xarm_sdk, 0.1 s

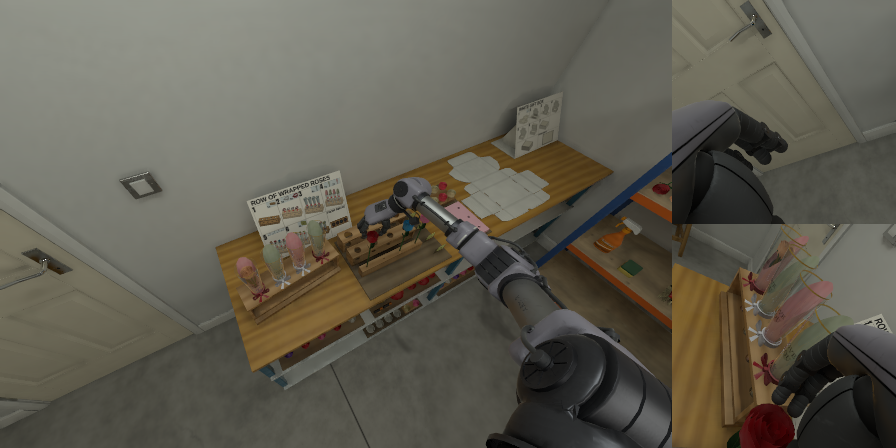R 468 -539 289, 1 1 -100, 72 70 2, 38, tips 15 20 124, 23 74 125, 5 73 125, -11 41 61, -27 39 55. L 476 359 333, 0 0 -100, -100 0 0, 96, tips 15 12 123, 26 -105 124, 5 -106 125, -16 -106 122, -40 -102 103. Base. Head -48 52. Camera 210 -56 1024, 41 -46 -79, -74 -67 0
right.set_servo_cartesian([467.7, -539.1, 288.7, 179.0, 0.1, 134.2])
right.set_gripper_position(337)
right.move_thumb(15.2, 20.3, 124.2)
right.move_index(22.9, 74.0, 125.3)
right.move_middle(5.0, 72.8, 124.9)
right.move_ring(-11.5, 40.9, 60.9)
right.move_little(-27.4, 38.8, 54.8)
left.set_servo_cartesian([476.0, 358.6, 333.1, 180.0, 0.0, -90.0])
left.set_gripper_position(850)
left.move_thumb(15.0, 12.0, 123.1)
left.move_index(25.9, -105.4, 124.4)
left.move_middle(5.0, -106.2, 125.3)
left.move_ring(-16.1, -106.3, 121.7)
left.move_little(-39.7, -102.0, 103.2)
base.move(0.0, 0.0, 0.0)
head.move(-48.1, 52.0)

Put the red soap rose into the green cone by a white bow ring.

right.set_servo_cartesian([468.5, -538.3, 316.7, 178.9, 0.0, 134.2])
right.set_gripper_position(205)
right.move_thumb(15.7, 24.8, 123.5)
right.move_index(22.9, 70.9, 124.4)
right.move_middle(5.0, 71.1, 124.5)
right.move_ring(-11.4, 40.9, 60.8)
right.move_little(-27.1, 38.8, 54.7)
left.set_servo_cartesian([476.0, 358.7, 333.2, 180.0, 0.0, -90.0])
base.move(0.0, -0.1, 0.0)
